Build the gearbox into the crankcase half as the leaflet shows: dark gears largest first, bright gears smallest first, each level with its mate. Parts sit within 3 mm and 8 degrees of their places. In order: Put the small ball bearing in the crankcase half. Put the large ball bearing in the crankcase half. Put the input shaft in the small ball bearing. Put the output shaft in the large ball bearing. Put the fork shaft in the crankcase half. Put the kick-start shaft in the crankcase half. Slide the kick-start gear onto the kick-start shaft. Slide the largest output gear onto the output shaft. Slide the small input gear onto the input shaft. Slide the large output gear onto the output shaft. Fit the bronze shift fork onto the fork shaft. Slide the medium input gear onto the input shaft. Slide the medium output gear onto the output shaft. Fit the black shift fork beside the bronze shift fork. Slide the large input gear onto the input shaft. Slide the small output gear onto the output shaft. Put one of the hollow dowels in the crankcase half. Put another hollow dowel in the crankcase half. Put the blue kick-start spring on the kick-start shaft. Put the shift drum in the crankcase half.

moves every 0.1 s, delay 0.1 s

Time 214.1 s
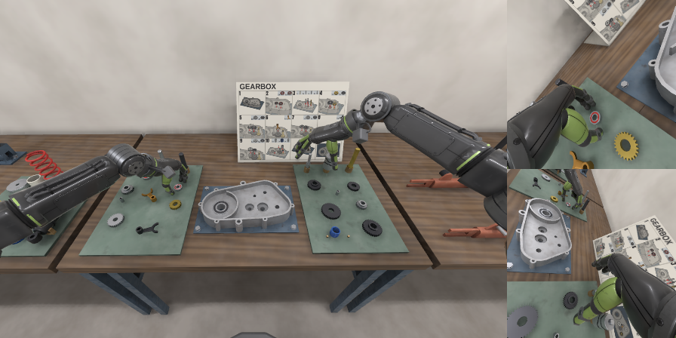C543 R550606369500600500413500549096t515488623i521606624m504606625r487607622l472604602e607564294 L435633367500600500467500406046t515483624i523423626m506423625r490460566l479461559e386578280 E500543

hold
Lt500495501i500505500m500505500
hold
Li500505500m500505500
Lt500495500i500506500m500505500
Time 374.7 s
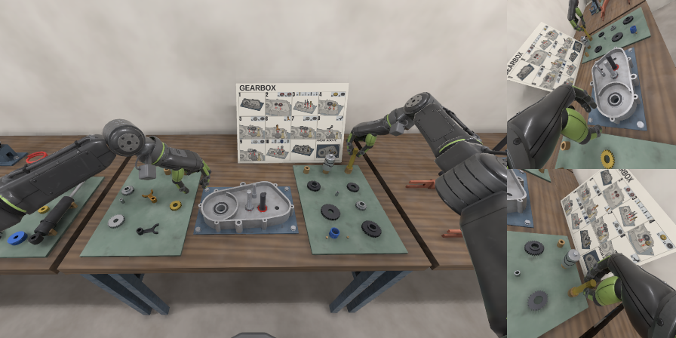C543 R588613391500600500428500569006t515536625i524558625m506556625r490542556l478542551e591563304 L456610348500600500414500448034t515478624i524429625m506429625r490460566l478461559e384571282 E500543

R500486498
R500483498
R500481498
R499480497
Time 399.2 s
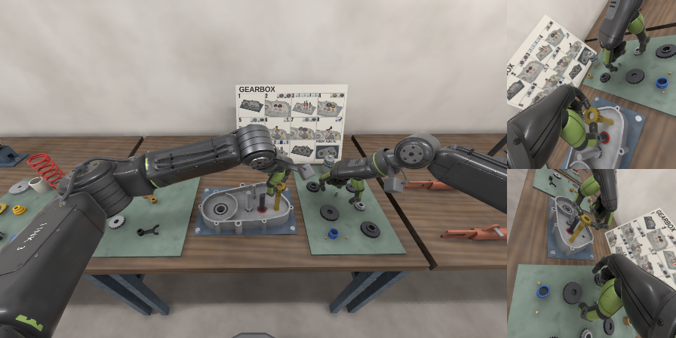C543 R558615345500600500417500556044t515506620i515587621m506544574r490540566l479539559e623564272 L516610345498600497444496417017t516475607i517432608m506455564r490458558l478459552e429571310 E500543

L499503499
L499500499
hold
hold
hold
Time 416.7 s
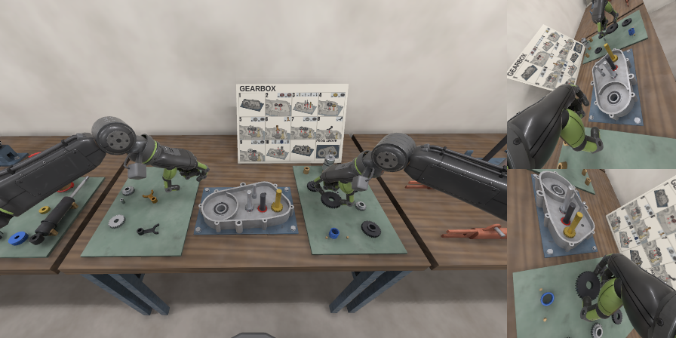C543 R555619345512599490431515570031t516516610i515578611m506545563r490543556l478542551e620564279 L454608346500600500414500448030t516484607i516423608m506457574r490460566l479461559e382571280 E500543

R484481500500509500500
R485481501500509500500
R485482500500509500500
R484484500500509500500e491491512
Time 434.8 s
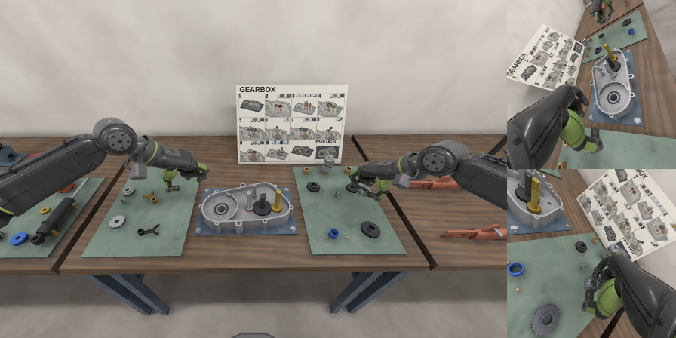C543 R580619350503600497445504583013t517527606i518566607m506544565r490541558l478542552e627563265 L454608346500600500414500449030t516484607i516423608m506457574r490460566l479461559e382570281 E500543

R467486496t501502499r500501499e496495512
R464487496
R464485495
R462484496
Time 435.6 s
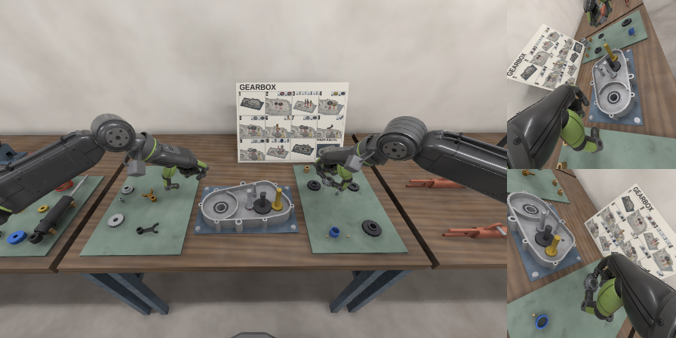C543 R549605347503600497445504583013t518527606i518566607m506544565r490542557l478542552e620559278 L454606346500600500414500449030t516484607i516423608m506457574r490460566l479461559e382570281 E500543

R463494498
R463496498
R462498498
R461499498
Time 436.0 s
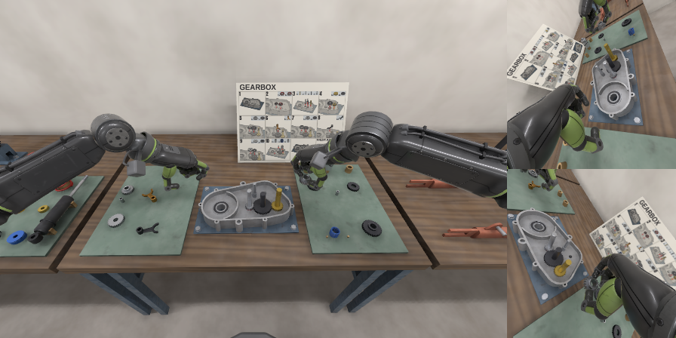C543 R533603347503600497445504583013t518527606i518566607m506544565r490542557l478542552e613558289 L454606346500600500414500449030t516484607i516423608m506457574r490460566l479461559e382570281 E500543

R462499498e475498523
R463499499 Le500496500
R463499499e472499520
R462498499 Le500497500
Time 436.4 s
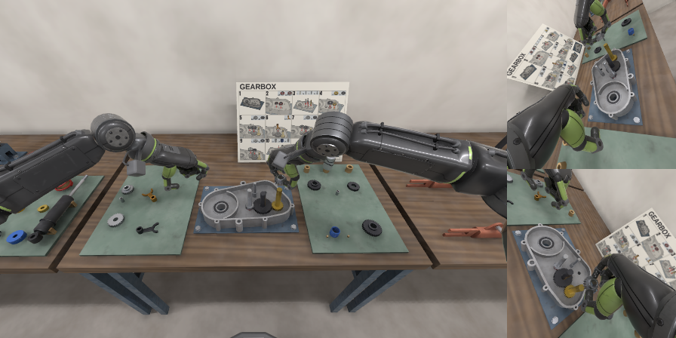C543 R518604345503600497445504583013t518527606i518566607m506544565r490542557l478542552e603558297 L456607345500600500414500449030t516484607i516423608m506457574r490460566l479461559e384570281 E500543

R463501499e470503518
R466501499
R470500499
R481509498
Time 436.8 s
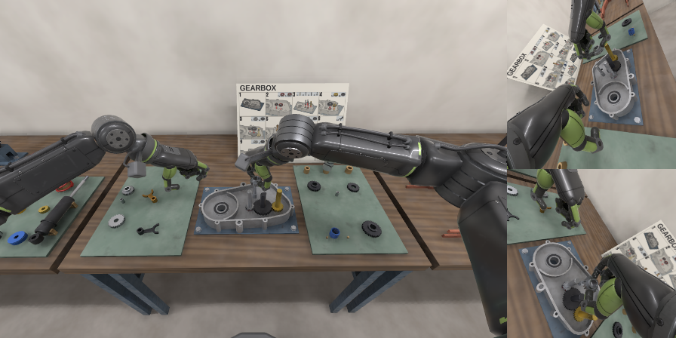C543 R500605346503600497444504583013t518527606i518566607m506544565r490542557l478542552e588559306 L454607346500600500414500449030t516484607i516423608m506457574r490460566l479461559e382569280 E500543

R492513499
R499512500
R501509499
R502505499
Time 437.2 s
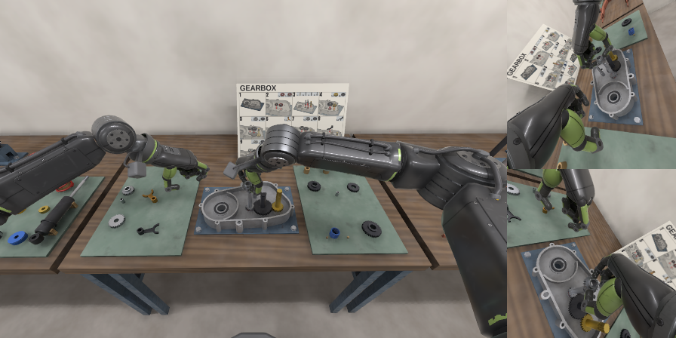C543 R496610346503600497445504583013t518527606i518566607m506544565r490542557l478542552e583562308 L454607346500600500414500449030t516484607i516423608m506457574r490460566l479461559e382569280 E500543

hold
hold
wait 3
R502499499
hold
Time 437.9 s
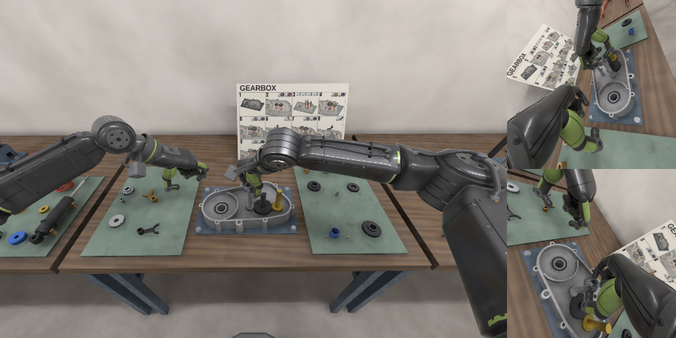C543 R496611346503600497445504583013t518527606i518566607m506544565r490542557l478542552e583563308 L454607346500600500414500449030t516484607i516423608m506457574r490460566l479461559e382569280 E500543

hold
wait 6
R501499497
R502500496
R502501495499500499500
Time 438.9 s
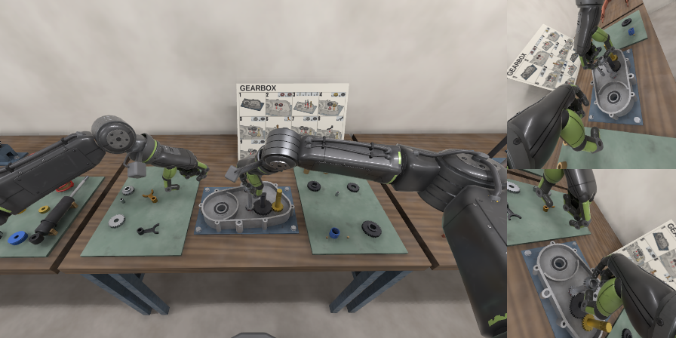C543 R496611346503600497444504583013t518527606i518566607m506544565r490542557l478542552e584563308 L454607346500600500414500449030t516484607i516423608m506457574r490460566l479461559e382569280 E500543

R502500495
R501499497
R501500498
R501500499
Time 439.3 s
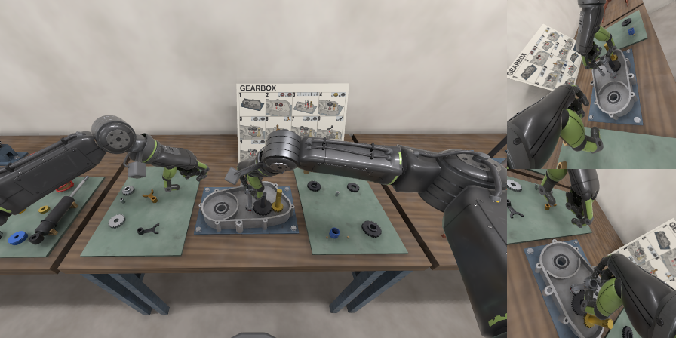C543 R497612344504600496445505583013t518527606i518566607m506544565r490542557l478542552e584563308 L454607346500600500414500449030t516484607i516423608m506457574r490460566l479461559e382569280 E500543

hold
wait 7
R501499500
R501500501
hold
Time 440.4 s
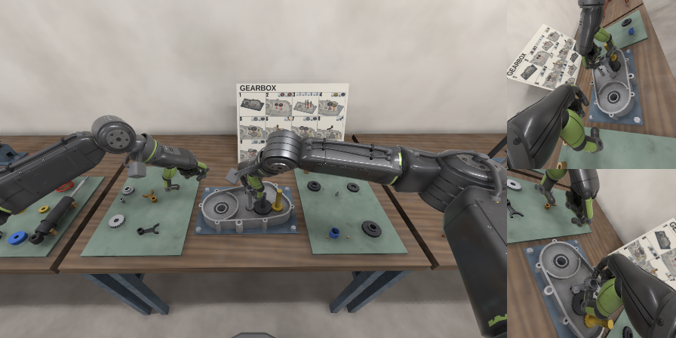C543 R497612345504600496445505583013t518527606i518566607m506544565r490542557l478542552e584563308 L454607346500600500414500449030t516484607i516423608m506457574r490460566l479461559e382569280 E500543

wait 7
R500498499
R500498498
R500499498
R500500499
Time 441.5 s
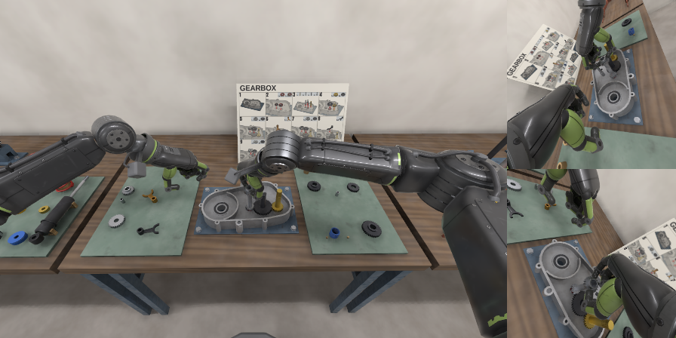C543 R497612345504600496445505583013t518527606i518566607m506544565r490542557l478542552e584563308 L454607346500600500414500449030t516484607i516423608m506457574r490460566l479461559e382569280 E500543

R500501499
R501502498t499502499i500496499
R501502498
hold
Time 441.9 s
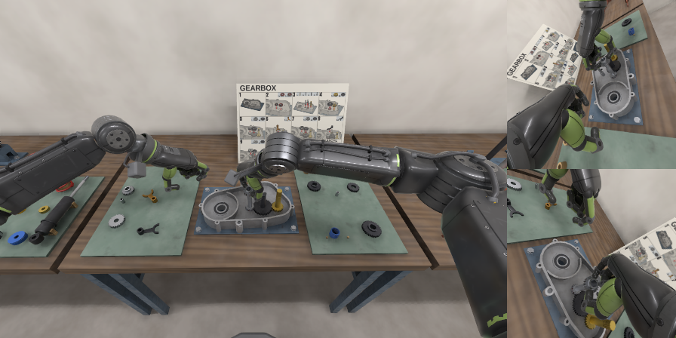C543 R497613344504600496445506583013t518527607i517566608m506544565r490542557l478542552e584564308 L454607346500600500414500449030t516484607i516423608m506457574r490460566l479461559e382569280 E500543

hold
R501499499
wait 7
R501501500
R502503500
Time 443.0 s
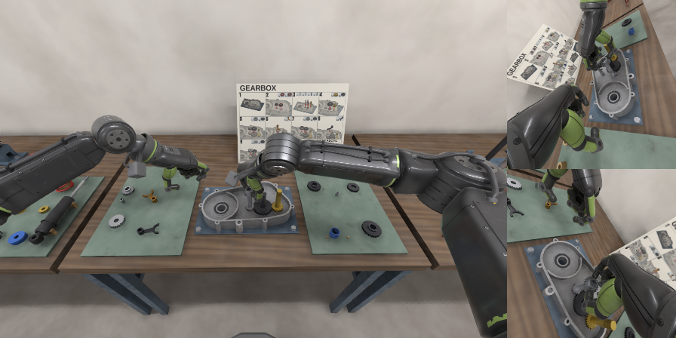C543 R497614344504600496445505583013t517527607i517566608m506544565r490542557l478542552e584564308 L454607346500600500414500449030t516484607i516423608m506457574r490460566l479461559e382569280 E500543

R501505500
R501505500
R500506499
R500506499
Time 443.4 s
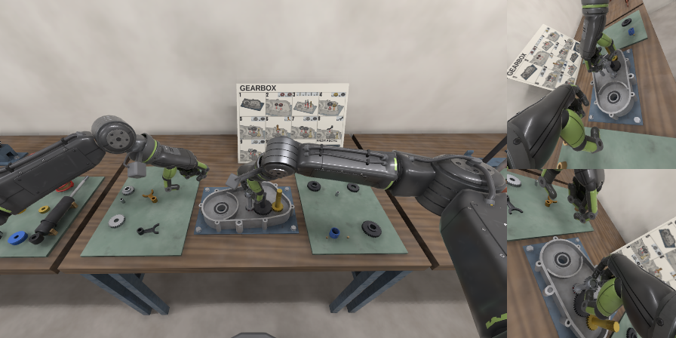C543 R497616345504600496444506583013t517527607i517566608m506544565r490542557l478542552e584565308 L454607346500600500414500449030t516484607i516423608m506457574r490460566l479461559e382569280 E500543

R501504499e499499500
R501503499i501497499
Rt500501500i500499500
Rt500499500i500501500
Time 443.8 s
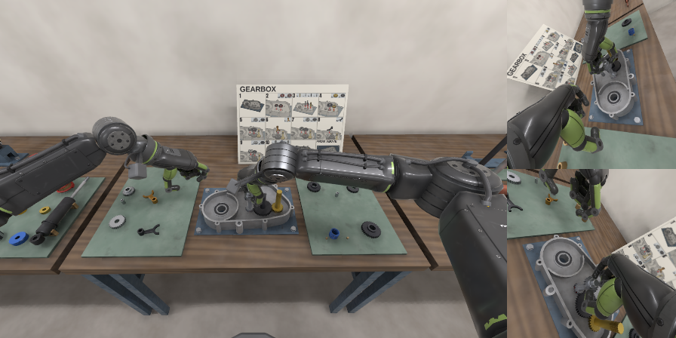C543 R497619345504600496445505583013t517527607i518566608m506544565r490542557l478542552e584567308 L454608346500600500414500449030t516484607i516423608m506457574r490460566l479461559e382570280 E500543

Rt499496500i499503500
Rt499494501i499505500
Rt499493500i499508500m500499504r500498503l500499502
Rm500500506r500498506l501497503
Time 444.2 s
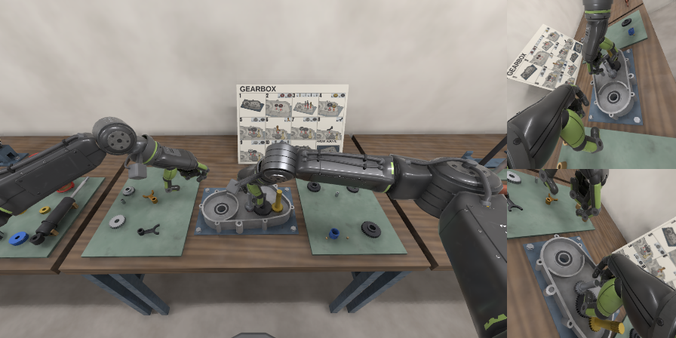C543 R497619345504600496445505583020t517522607i517570608m506544565r490542557l478542552e584567308 L454608346500600500414500449030t516484607i516423608m506457574r490460566l479461559e382570280 E500543

Rt500498499i500503499m500500506l500499503
Rm500500505l500500502
Rr500500502l500500502
Rm500500503r500500502
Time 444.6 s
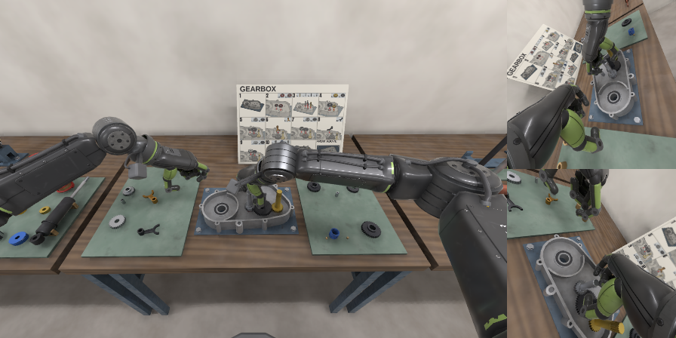C543 R497619345504600496445505583025t516519606i517575607m506543572r490540563l478540556e583567308 L454608346500600500414500449030t516484607i516423608m506457574r490460566l479461559e382570280 E500543

Rr500500502l500500502
Rm500500501r500500502
Rl500500502
hold
Rl501499501
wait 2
R502489499
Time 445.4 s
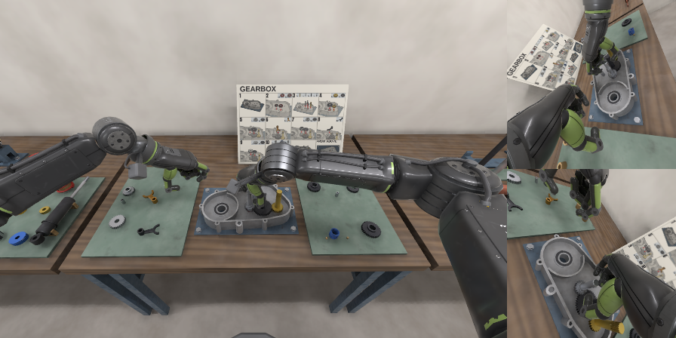C543 R497619345504600496445505583025t517519606i517575607m506543575r490540566l479539559e583567308 L454608346500600500414500449030t516484607i516423608m506457574r490460566l479461559e382570280 E500543

R503478499
R503469499
R506467498
R519476496500502500500
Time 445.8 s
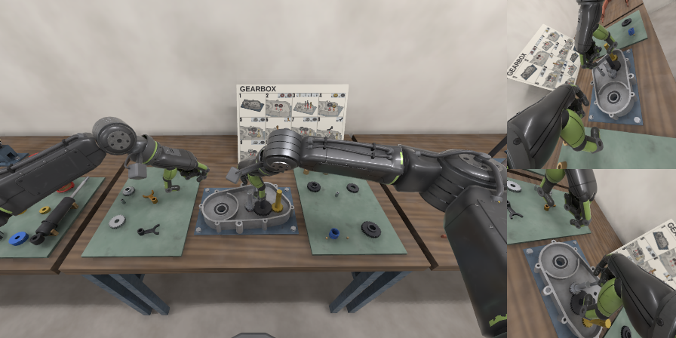C543 R497609345503600496444505583025t517519606i517575607m506543575r490540566l479539559e584563308 L454608346500600500414500449030t516484607i516423608m506457574r490460566l479461559e382570280 E500543

R533488494500504500500t500501500
R541495493500505500500t500502500i500498500m500500499r500500499e533496483
R543498492500506500500t500503500m500500499r500501500
R544500492500506500500t500501500
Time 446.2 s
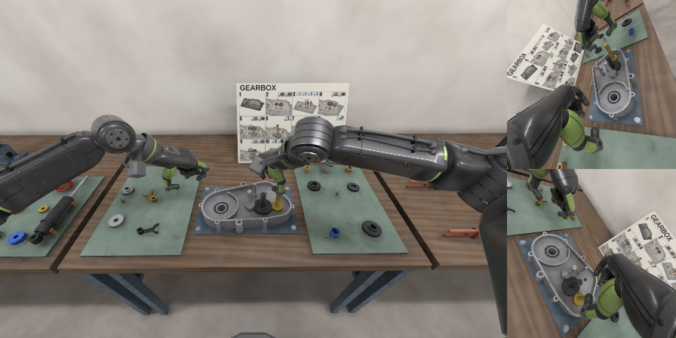C543 R512604343503600496450505586023t517520606i517574607m506543574r490540566l479539559e595558303 L454607346500600500414500449030t516484607i516423608m506457574r490460566l479461559e382569280 E500543

R544499494500505501500t500501500i500499500m500500501r500500501
R544501494500505501500i500498500m500500499r500500499e532498472
R543500494500506500500t500499500i500500501m500500501r500499500 Le501497500
R542501493500505500500t500500501e527499470
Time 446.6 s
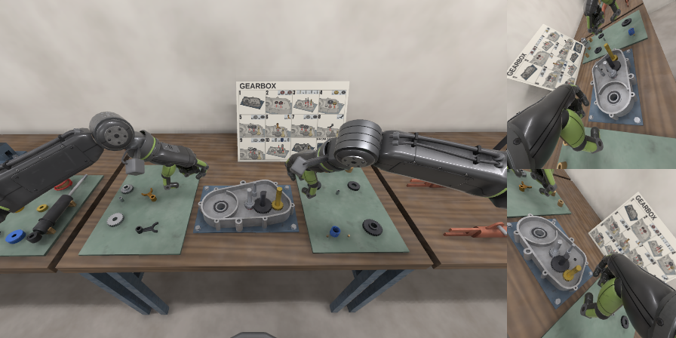C543 R533604339502600496458504591021t517522606i517572607m506543574r490540566l479539559e612558290 L456607345500600500414500449030t516484607i516423608m506457574r490460566l479461559e384570281 E500543

R543504494501505500500t500501500m500500501r500500501 Le501498500
R542511492500505500500t500501500e523506467
R540511493500505500500 Le500496500
R539516492499504500500
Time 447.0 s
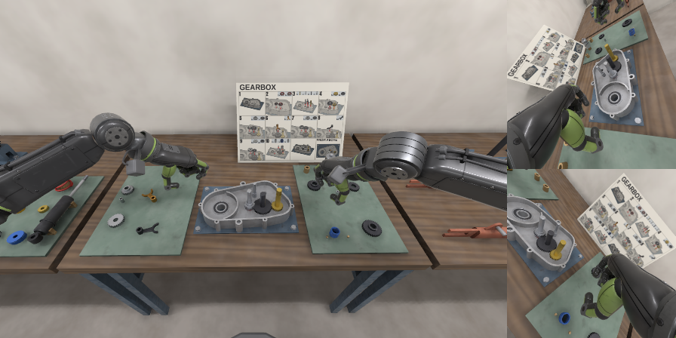C543 R549607338501600497465503593021t516522606i517572608m506543575r490540566l479539559e622557277 L454607346500600500414500449030t516484607i516423608m506457574r490460566l479461559e382569281 E500543

R538512494500504500500i500500499
R539516491500505499500
R541513491500505499500
R541513490500504500500
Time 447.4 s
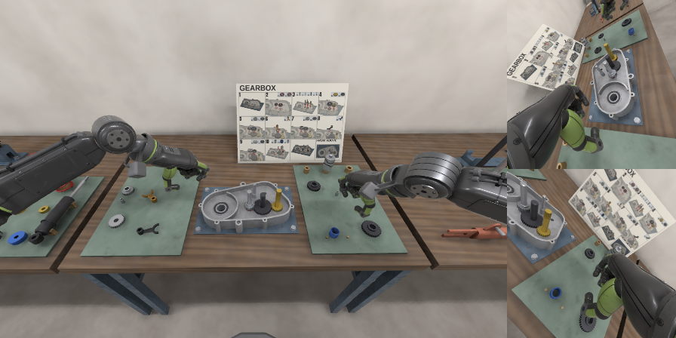C543 R567614334501600497471504596021t517522606i517572607m506543575r490540566l479539559e629559262 L454607346500600500414500449030t516484607i516423608m506457574r490460566l479461559e382569281 E500543

R540515490500504500500
R533520492500504500500
R524525495500503500500
R515525496
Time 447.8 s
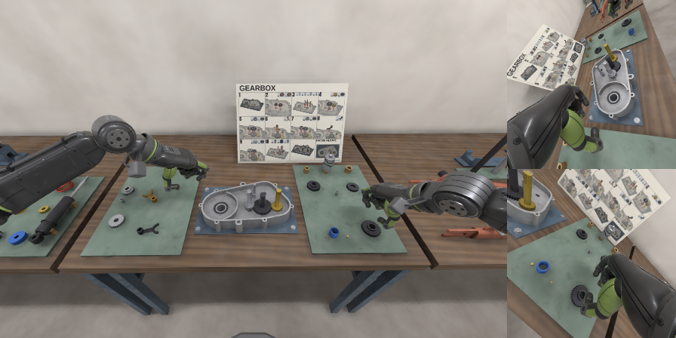C543 R583622331501600496477504597021t517522606i517572607m506543575r490540566l479539559e632559249 L454607346500600500414500449030t516484607i516423608m506457574r490460566l479461559e382569281 E500543

R507521497
R502516498
R501511499
R501505499
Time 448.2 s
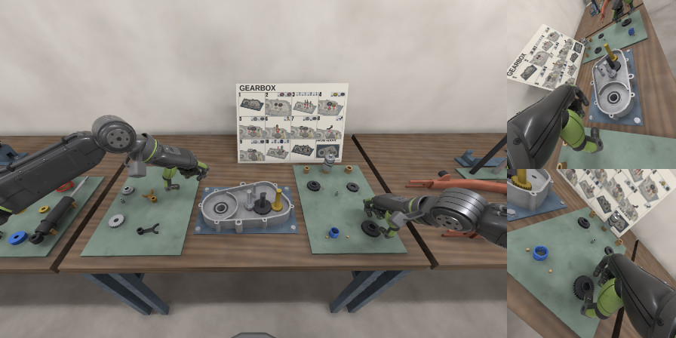C543 R586631331501600496477504597021t517522606i517572607m506543575r490540566l479539559e632560248 L454607346500600500414500449030t516484607i516423608m506457574r490460566l479461559e382569281 E500543

hold
hold
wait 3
R498498500
hold
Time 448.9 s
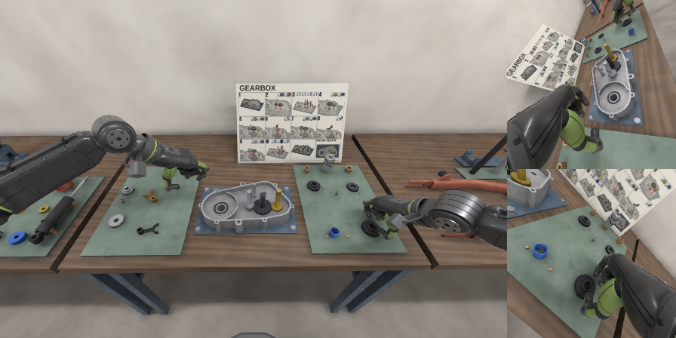C543 R586632331501600496478504597021t517522606i517572607m506543575r490540566l479539559e632560248 L454607346500600500414500449030t516484607i516423608m506457574r490460566l479461559e382569281 E500543

hold
hold
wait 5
R500505498
R500510498
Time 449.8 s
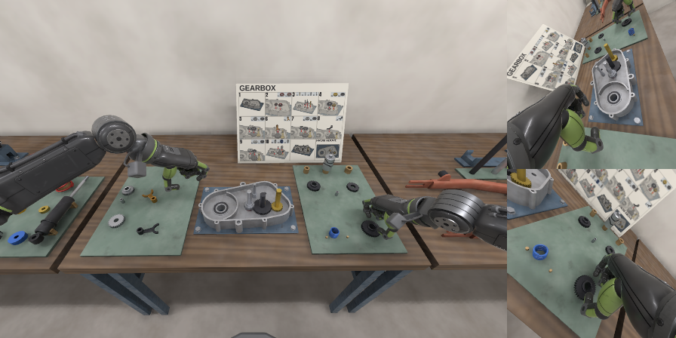C543 R586632331501600496478504597021t517522606i517572607m506543575r490540566l479539559e632560249 L454607346500600500414500449030t516484607i516423608m506457574r490460566l479461559e382569281 E500543

R500509499
R500505499
R500502499
R500502499i500500501
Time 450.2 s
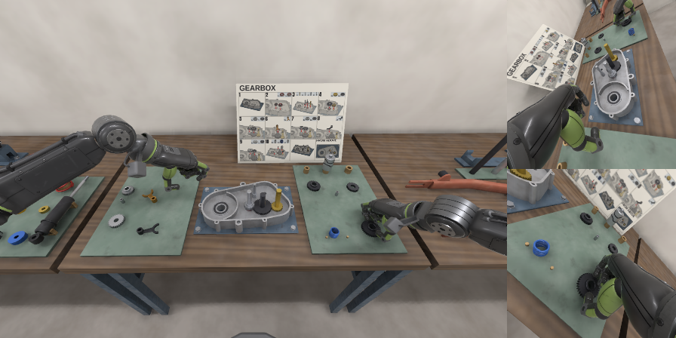C543 R586636331501600496478504597020t517522606i517572607m506543575r490540566l479539559e632561249 L454607346500600500414500449030t516484607i516423608m506457574r490460566l479461559e382569281 E500543

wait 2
Rt501505500i500496502
hold
Ri500496501
Rt500497500i501496501
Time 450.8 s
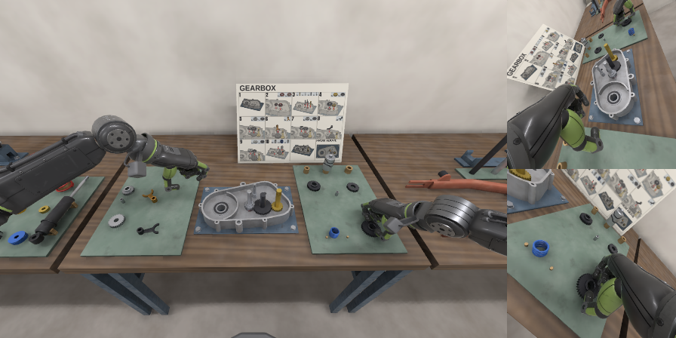C543 R586636331501600497478503597015t517525607i517568607m506543575r490540566l479539559e632561249 L454607346500600500414500449030t516484607i516423608m506457574r490460566l479461559e382569281 E500543

Ri501496501
Ri500496501
Rt500499500i500496501
Ri500496501
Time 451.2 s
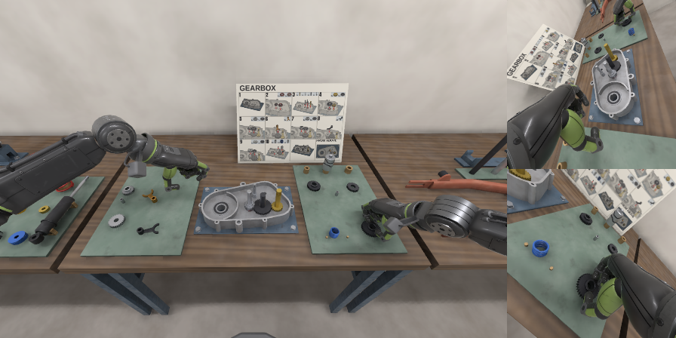C543 R586636331501600497478503597016t517523607i518564607m506543575r490540566l479539559e632561249 L454607346500600500414500449030t516484607i516423608m506457574r490460566l479461559e382569281 E500543

R500502497i501496501
Rt500502500i500499500
Rt500504499i500498499m500500498r500500498l500501499
R500501498t500507498i500496498m500500497r500500497l500500497
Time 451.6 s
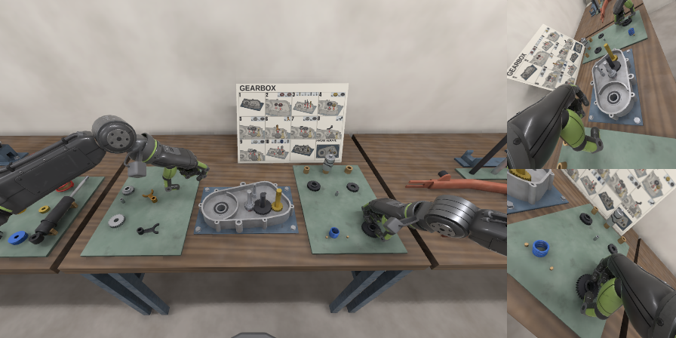C543 R586636331501600497478503597013t517524607i518561607m506543575r490540566l479539559e632561249 L454607346500600500414500449030t516484607i516423608m506457574r490460566l479461559e382569281 E500543

R500498498i501495498m500500497r500500497l501500497
R500495498m500500497r500500497l501500497
R499493499i501494497m500500497r500500497
R499492499i501493496m500500497r500500497l500500498
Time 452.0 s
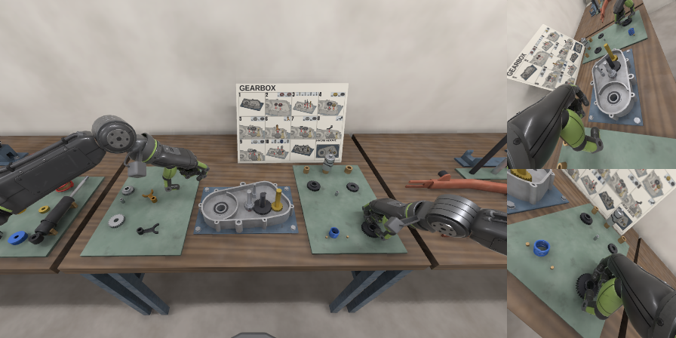C543 R586635330501600496478504597010t517527607i518562608m506543570r490540562l479539556e632561249 L454607346500600500414500449030t516484607i516423608m506457574r490460566l479461559e382569281 E500543

R499491499m500500497r500500497l500500498
hold
Rm500500497r500501497l500501498
R500498500
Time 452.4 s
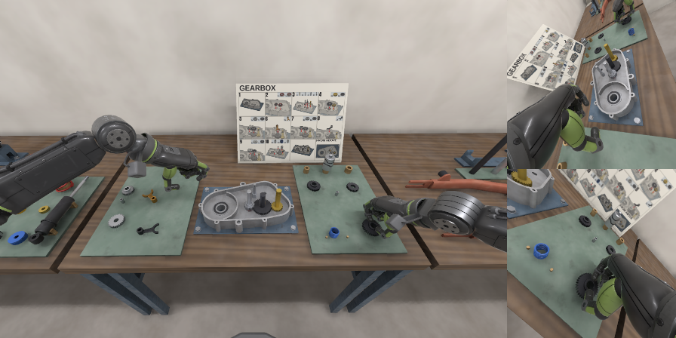C543 R586633330501600496478504597010t518527607i518562608m506543567r490540559l479539553e632560248 L454607346500600500414500449030t516484607i516423608m506457574r490460566l479461559e382569281 E500543

Rm500500497
hold
Rm500501498r500501499l500501499
hold
hold
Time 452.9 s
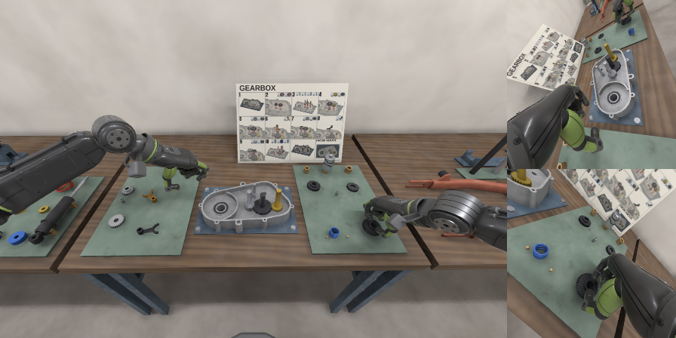C543 R586633331501600496478504597010t518527607i518562608m506544563r490541557l479541551e632560248 L454607346500600500414500449030t516484607i516423608m506457574r490460566l479461559e382569281 E500543

Rr499501499l500501500
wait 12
R498493499500501499500
R497486499499501499500
R497479501499502499500
